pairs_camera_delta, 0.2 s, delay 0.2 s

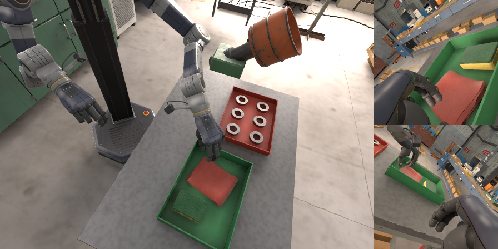R -293 -15 630, 21 71 67, 78 30 -56, 28, tips 15 26 124, 23 68 125, 7 68 125, -10 40 66, -21 39 59. L 69 100 663, 6 76 64, -45 -56 70, 33, tips 15 -23 124, 24 -71 125, 6 -71 125, -10 -40 66, -21 -39 60. Camera 1511, 7 -57 -82

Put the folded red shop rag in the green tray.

R: position x=+0 y=+0 z=+0 grip=-1 thumb thumb_x=+0 thumb_y=+0 thumb_z=+0 index index_x=+0 index_y=+1 index_z=+0 middle middle_x=+0 middle_y=+0 middle_z=+0 ring ring_x=+0 ring_y=+0 ring_z=+0 little little_x=+0 little_y=+0 little_z=+0 | L: position x=-7 y=-62 z=-47 rotation rx=-3.4 ry=+1.3 rz=-1.3 grip=-1 thumb thumb_x=+0 thumb_y=+1 thumb_z=+1 index index_x=+0 index_y=+0 index_z=+0 middle middle_x=+0 middle_y=+0 middle_z=+0 ring ring_x=+0 ring_y=+1 ring_z=+0 little little_x=+0 little_y=+0 little_z=+0
